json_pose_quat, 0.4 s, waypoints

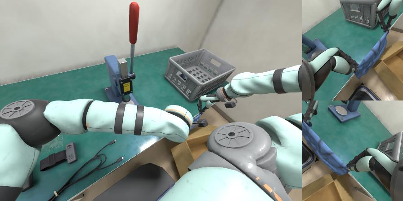R 233 -455 121, -32 10 -94, 94 12 -31, 0, tips 13 37 105, 19 42 106, 4 42 105. L 233 -270 123, -39 -25 -88, -89 33 30, 0, tips 11 -35 104, 19 -41 105, 4 -34 103. Camera 172 -49 532, 46 -41 -79, -54 -83 12
{"right": {"position": [0.233, -0.455, 0.121], "rotation": [0.155, -0.658, -0.734, 0.069], "gripper": 0.000, "thumb": [0.013, 0.037, 0.105], "index": [0.019, 0.042, 0.106], "middle": [0.004, 0.042, 0.105]}, "left": {"position": [0.233, -0.270, 0.123], "rotation": [0.241, 0.579, -0.779, -0.016], "gripper": 0.000, "thumb": [0.011, -0.035, 0.104], "index": [0.019, -0.041, 0.105], "middle": [0.004, -0.034, 0.103]}}

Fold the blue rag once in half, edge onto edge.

{"right": {"position": [0.231, -0.455, 0.124], "rotation": [0.157, -0.657, -0.734, 0.071], "thumb": [0.018, 0.071, 0.086], "index": [0.015, 0.020, 0.093], "middle": [0.004, 0.031, 0.099]}, "left": {"position": [0.231, -0.270, 0.125], "rotation": [0.244, 0.581, -0.776, -0.018], "thumb": [0.017, -0.065, 0.087], "index": [0.014, -0.019, 0.093], "middle": [0.004, -0.028, 0.099]}}
